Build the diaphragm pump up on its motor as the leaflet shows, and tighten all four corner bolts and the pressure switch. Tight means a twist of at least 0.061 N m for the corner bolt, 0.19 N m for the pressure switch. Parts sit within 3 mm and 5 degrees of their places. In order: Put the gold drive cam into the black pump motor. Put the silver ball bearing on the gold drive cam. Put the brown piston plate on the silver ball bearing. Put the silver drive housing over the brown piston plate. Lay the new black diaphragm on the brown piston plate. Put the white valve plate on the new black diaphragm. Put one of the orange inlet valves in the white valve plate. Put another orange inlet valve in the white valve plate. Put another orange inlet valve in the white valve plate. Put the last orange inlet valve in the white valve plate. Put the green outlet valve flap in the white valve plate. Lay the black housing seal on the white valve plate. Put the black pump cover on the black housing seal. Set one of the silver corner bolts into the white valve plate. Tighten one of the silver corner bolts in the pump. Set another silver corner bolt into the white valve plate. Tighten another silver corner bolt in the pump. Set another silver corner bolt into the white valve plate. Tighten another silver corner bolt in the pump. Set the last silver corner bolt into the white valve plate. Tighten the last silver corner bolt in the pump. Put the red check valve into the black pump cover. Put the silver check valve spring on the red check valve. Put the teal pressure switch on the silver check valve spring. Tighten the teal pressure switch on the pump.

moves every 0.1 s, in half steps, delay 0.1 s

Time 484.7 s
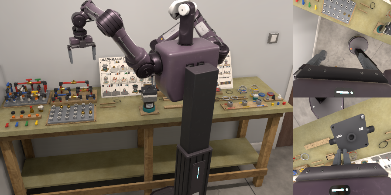C528 R515714696500600500400500508007e574597691 L417636614500600500591500540110e463569553

hold
hold
R502498499501550502500
R502498499501600502500
R502498499498616501500
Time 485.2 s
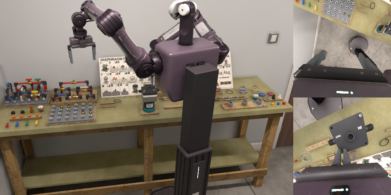C528 R514714696500600501406500534007e576600693 L417636614500600500591500540110e463569553

R502498499498616501500
R503498498500616500500
R503498498500616500500
R503498498501616502500
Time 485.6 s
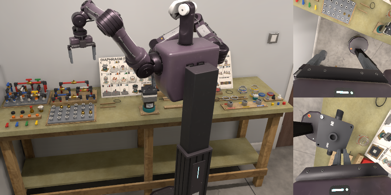C528 R514714696500600500467500595007e580608698 L417636614500600500591500540110e463569553

R502498496501618502500e509530511
R503498495498618501500
R503498495498616501500
R503498495498616501500
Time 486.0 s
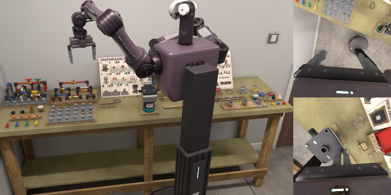C528 R514714697500600501554500584007e583615700 L417636614500600500591500540110e463569553

R502498496498616501500e498512501
R502498496500616500500e497502500
R502498496500618500500e497502500
R502498496498618501500e497502500
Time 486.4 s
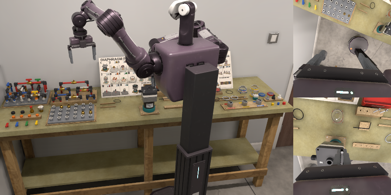C528 R514714697500600501599500510007e583617700 L417636614500600500591500540110e463569553

R501498494498616501500e493496498
R501498494498616501500
R501498494498616501500e497502500
R500498497498616501500
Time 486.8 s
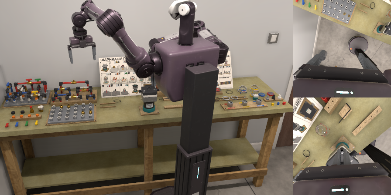C528 R515714697500600501570500428007e583617700 L417636614500600500591500540110e463569553

R500498497498616501515e493500498
R500498497498618501508e496496498
R499496498500602500500e496492498
R499496498500518500500
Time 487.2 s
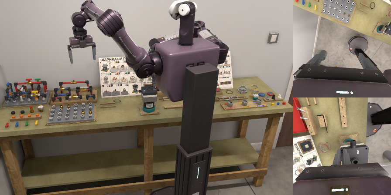C528 R514714697500600500489500401012e583617700 L417636614500600500591500540110e463569553

R504498499500428500500e492476493
R504500499500390500500
R504498499500384500500
R504498499500382500500
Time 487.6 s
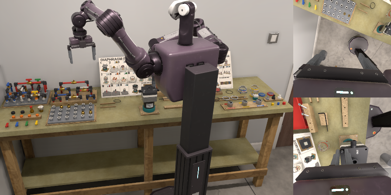C528 R514714697500600500538500408015e581611699 L417636614500600500591500540110e463569553

R503500498500382500500
R503500498500384500500
R503498498498384501500e485466484
R503498498500382500500
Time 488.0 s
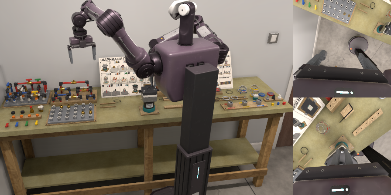C528 R514714696500600500596500472015e578605696 L417636614500600500591500540110e463569553

R502498499501382502500
R502498499500384500500
R504500499500384500500
R504500499500384500500e493492495
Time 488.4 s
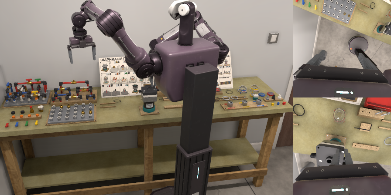C528 R514714696500600500581500558015e575599692 L417636614500600500591500540110e463569553

R503498500500384500500e504506505
R503500500500384500500e500506503
R503500500498382501500e495498497
R503498498500382500500e497500500
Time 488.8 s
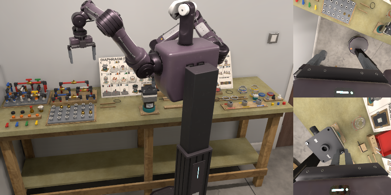C528 R514714696500600500506500600015e575599692 L417636614500600500591500540110e463569553

R503498498500384500500e498504501
R503498498500384500500e496500498
R503498500500382500485e496500498
R503498500500382500500e500506503
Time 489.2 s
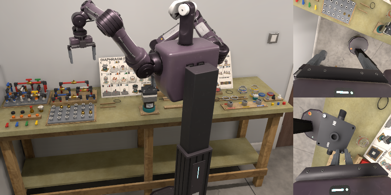C528 R514714696500600500425500566015e575598692 L417636614500600500591500540110e463569553

R504500499500392500500
R504500499500434500500
R503498498500476500500
hold
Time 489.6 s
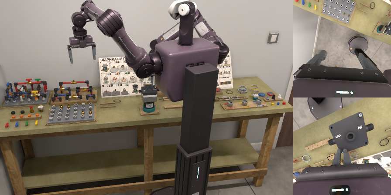C528 R515714697500600500400500509007e574597691 L417636614500600500591500540110e463569553

hold
hold
hold
R502498496498552501500
R502498496498602501500
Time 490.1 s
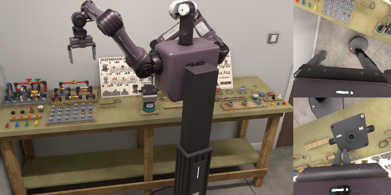C528 R515714697500600500401500514007e575598692 L417636614500600500591500540110e463569553

R502498496500616500500
R502498496500618500500
R502498496500620503500
R502498496500620503500
